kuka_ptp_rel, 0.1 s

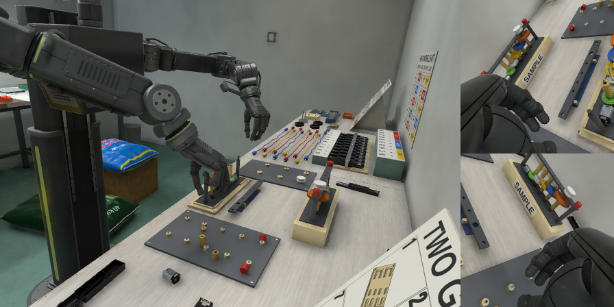R joints 108 49 -126 104 -106 32 -145, 560 -183 101, 0 1 -100, 87 49 0, 18, tips 13 24 105, 20 55 105, 5 55 106, -8 34 55, -18 33 50. L joints 82 57 -86 112 74 -53 28, 517 154 134, -5 -9 -99, -84 54 0, 18, tips 13 -24 104, 20 -55 106, 5 -55 105, -8 -34 55, -18 -33 50. Torso joints 661. Base. Camera 829 -677 377, -39 86 -33, 90 43 6

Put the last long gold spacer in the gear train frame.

R: PTP_REL {A1 -0.73, A2 0.71, A3 -0.10, A4 -1.46, A5 1.96, A6 -0.81, A7 -3.29}
L: PTP_REL {A1 -0.05, A2 -0.07, A3 0.08, A4 -0.09, A5 0.26, A6 0.11, A7 -0.03}
